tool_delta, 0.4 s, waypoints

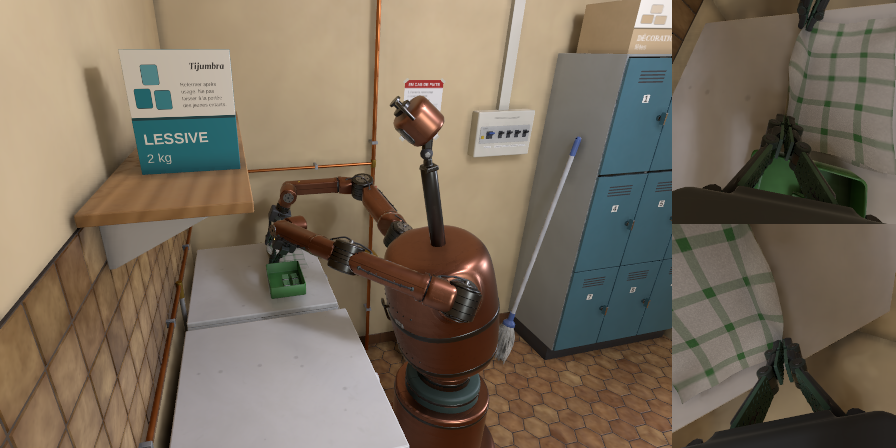R -324 849 1782, -40 91 7, -90 -38 -22, 3. L -275 849 1582, -44 80 41, 90 38 21, 3. Camera 890, 0 39 92, 100 0 0

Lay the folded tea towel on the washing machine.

R500502503499500500503 L498498503501500500502
